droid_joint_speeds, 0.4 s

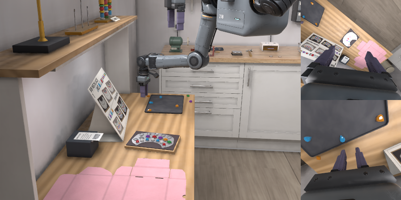R joints 5 6 53 80 -3 -87 -12, 306 -589 67, 1 0 -100, 61 79 1, 30. L joints 135 3 -100 113 -63 37 -155, 315 -56 539, 0 0 -100, 0 100 0, 94. Torso joints 616. Base. Camera 856 1317 709, -28 -90 -32, -95 30 -1

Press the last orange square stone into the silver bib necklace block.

[0.13, 0.53, 0.39, -0.79, -0.33, 0.27, -0.48, 0.68, 0.00, 0.00, 0.00, 0.00, 0.00, 0.00, 0.00, 0.00, 0.000, 0.000, 0.000, 0.000]
